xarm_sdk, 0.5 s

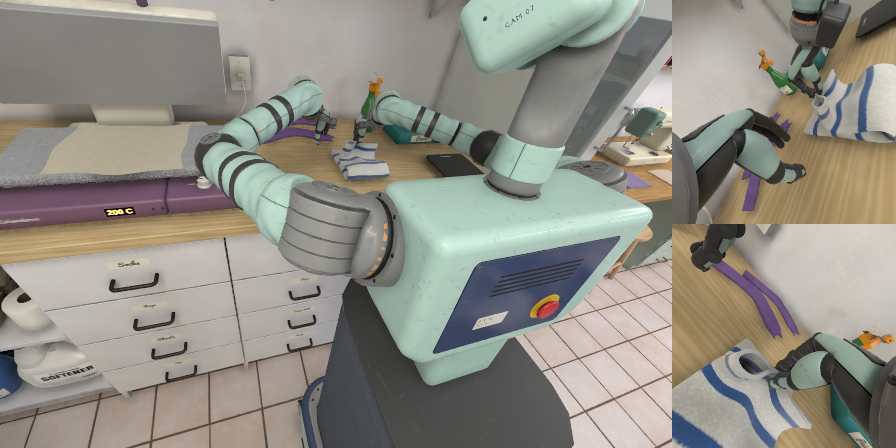R 672 -78 667, 11 1 -99, 99 8 11, 0, tips 12 32 106, 18 44 106, 4 43 105. L 631 67 713, 15 -10 -98, -80 57 -18, 36, tips 13 -15 105, 18 -64 105, 4 -63 105. Base. Camera -196 339 1133, 69 -31 -66, -30 -95 13
right.set_servo_cartesian([672.5, -78.3, 667.5, 173.8, -0.3, 94.6])
right.set_gripper_position(0)
right.move_thumb(12.3, 31.7, 106.2)
right.move_index(18.2, 44.1, 106.1)
right.move_middle(3.8, 43.4, 105.5)
left.set_servo_cartesian([631.0, 67.5, 713.4, -169.7, 0.2, -125.3])
left.set_gripper_position(379)
left.move_thumb(13.1, -15.1, 104.7)
left.move_index(17.6, -64.0, 105.2)
left.move_middle(3.7, -63.4, 105.1)
base.move(0.0, 0.0, 0.0)

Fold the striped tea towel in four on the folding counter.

right.set_servo_cartesian([717.3, -79.3, 635.3, 178.7, 0.1, 94.9])
right.move_thumb(18.3, 75.3, 81.5)
right.move_index(15.3, 17.9, 91.3)
right.move_middle(4.2, 28.9, 97.4)
left.set_servo_cartesian([631.1, 68.3, 713.4, -169.7, 0.3, -125.3])
left.set_gripper_position(382)
left.move_thumb(13.2, -14.3, 104.4)
left.move_index(18.1, -64.1, 105.4)
